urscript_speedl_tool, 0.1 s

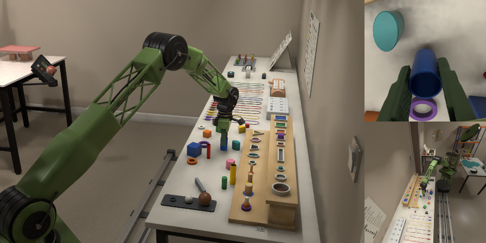R 193 791 1629, 0 100 0, -23 0 -97, 32. Base. Camera 826, 0 38 92, 100 0 0

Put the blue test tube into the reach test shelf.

speedl(in_tool([0.051, 0.128, -0.084, 0.00, 0.00, 0.00]), a=5)
rq_move(197)
set_base([0.000, 0.000, 0.00])
